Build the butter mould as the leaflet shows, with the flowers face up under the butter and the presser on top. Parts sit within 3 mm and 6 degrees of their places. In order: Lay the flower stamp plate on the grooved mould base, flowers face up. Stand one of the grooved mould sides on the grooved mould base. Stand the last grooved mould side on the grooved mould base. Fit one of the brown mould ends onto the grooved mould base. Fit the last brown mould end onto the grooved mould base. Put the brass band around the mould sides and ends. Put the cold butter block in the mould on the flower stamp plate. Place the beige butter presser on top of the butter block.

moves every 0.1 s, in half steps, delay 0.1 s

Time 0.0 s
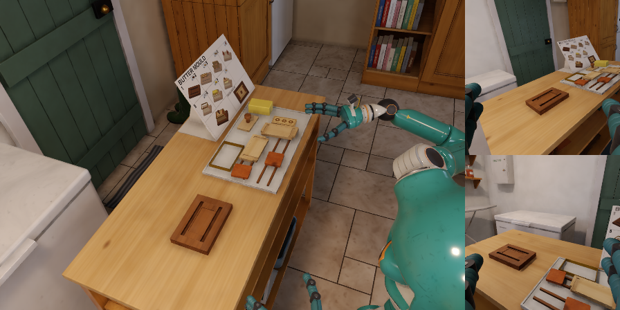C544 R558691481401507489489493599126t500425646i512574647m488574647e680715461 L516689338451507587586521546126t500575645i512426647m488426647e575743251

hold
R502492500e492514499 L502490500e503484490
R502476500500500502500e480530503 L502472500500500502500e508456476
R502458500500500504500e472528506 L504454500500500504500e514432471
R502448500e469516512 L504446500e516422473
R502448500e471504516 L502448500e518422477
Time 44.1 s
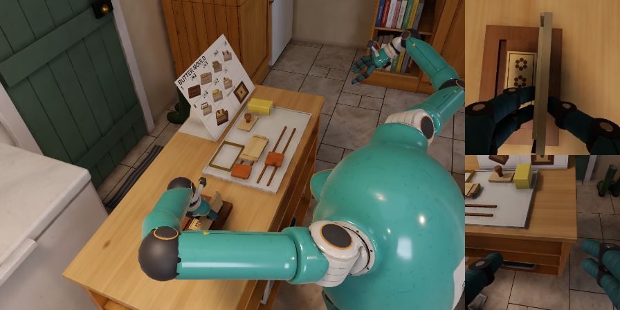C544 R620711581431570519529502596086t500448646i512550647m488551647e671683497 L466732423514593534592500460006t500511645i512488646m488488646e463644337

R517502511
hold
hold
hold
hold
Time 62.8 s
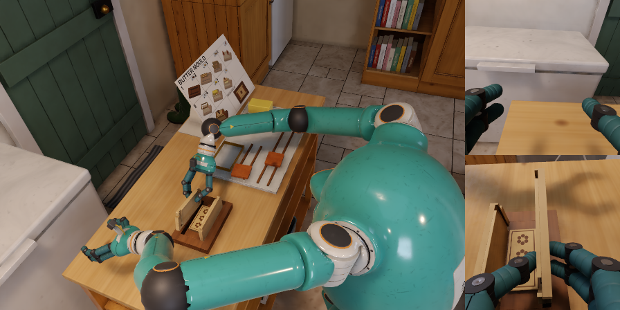C544 R456732443469570435409498541005t500490644i512512646m488512646e548696493 L395714396415535539541500591086t500552645i512449647m488449647e466646320

R499506508521498487500
R500510506521500487500
R500508504515500493500
R500508502
hold
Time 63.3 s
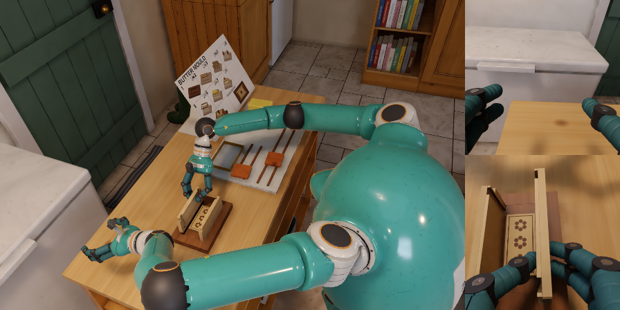C544 R456734445477582448408500540005t500490644i512512646m488512646e543690490 L395714396415535539541500591086t500552645i512449647m488449647e466646320

hold
hold
hold
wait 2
R500498502504498498500
R498500502506498496500
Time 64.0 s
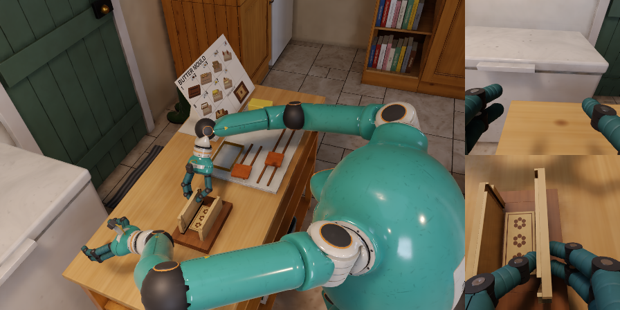C544 R456735445477583449408500540005t500490644i512512646m488512646e543690490 L395714396415535539541500591086t500552645i512449647m488449647e466646320

R498506500504500498500
R502510500
R504506500
R504502498
R504502496
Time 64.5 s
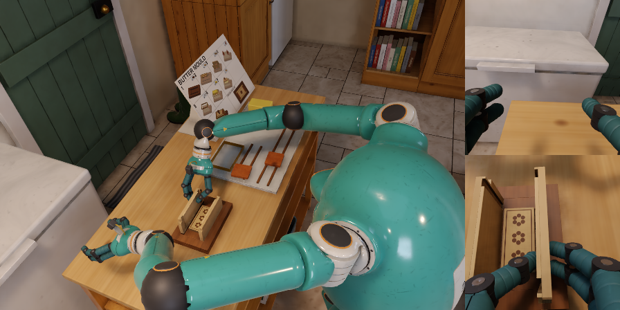C544 R456736446478584451408500539006t500490644i512512646m488512646e542689489 L395714396415535539541500591086t500552645i512449647m488449647e466646320

R500502496
R496502496
R496504496
R498506498498500502500
R500508502496500502500
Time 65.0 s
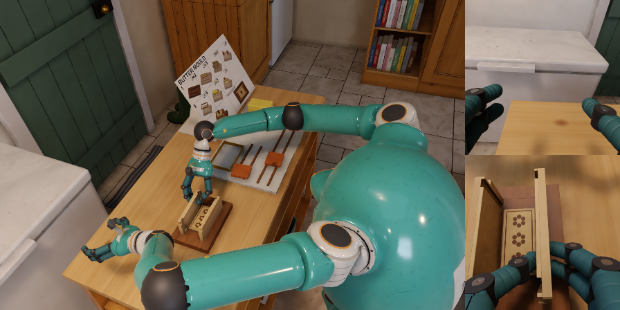C544 R456737445478584451408500539005t500490644i512512646m488512646e542690488 L395714396415535539541500591086t500552645i512449647m488449647e466646320

R500510502494500502500
R500510502
R502508502496500502500
hold
hold
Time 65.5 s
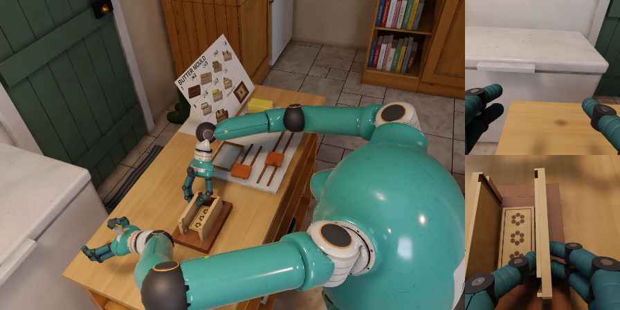C544 R456739445477582447408500539005t500490644i512512646m488512646e543692489 L395714396415535539541500591086t500552645i512449647m488449647e466646320

hold
R500504500t500514494i500489496m500489496
R500504500498500500500t500500501i500499500m500499500
Rt500499500i500501500m500501500
R500504500t500498500i500502500m500502500
Rt500497499i500503500m500503500
R500494500t500492500i500507500m500507500
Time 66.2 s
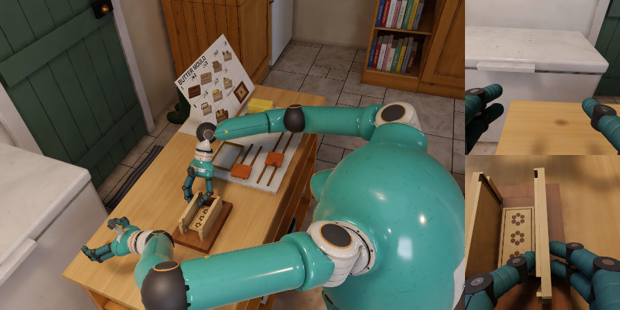C544 R456740445477581446408500539011t500487645i512515646m488515646e543693489 L395714396415535539541500591086t500552645i512449647m488449647e466646320

R504468502500502500500t500491500i500507500
R511442509500506502500i500504500
R530442524502516502500t500497500i500502500
R553460540502528502500t500496500i500504500m500504500
R570474555500538504500t500488500i500512500m500512500
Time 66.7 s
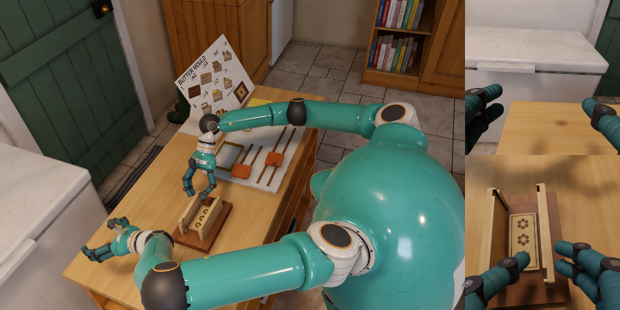C544 R461729449471582450412498548027t500477645i512521646m488521646e552689500 L395714396415535539541500591086t500552645i512449647m488449647e466646320

R582482564500546504500t500480500i500520500m500520500
R586492562500546504500t500477500i500523500m500523500e609506570
R586498562502546504500m500517500e610506558
R586506562502548504500
R586506562500548504500
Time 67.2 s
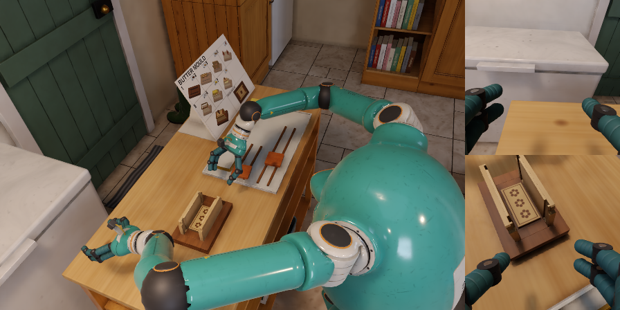C544 R481726465451580466437494577074t500453645i512545647m488545647e576690517 L395714396415535539541500591086t500552645i512449647m488449647e466646320

R586510562500548504500
R584510562502548504500
R584512562502546502500
R582514562502546502500
R580520562502546504500
